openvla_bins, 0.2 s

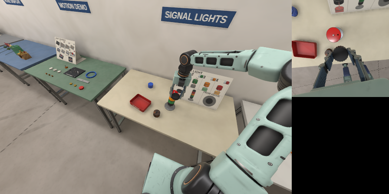R 217 -13 702, 0 65 76, 96 20 -18, 55. Base. Camera 762, 0 -65 -76

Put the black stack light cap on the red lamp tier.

132 99 141 127 89 83 85 128 128 128
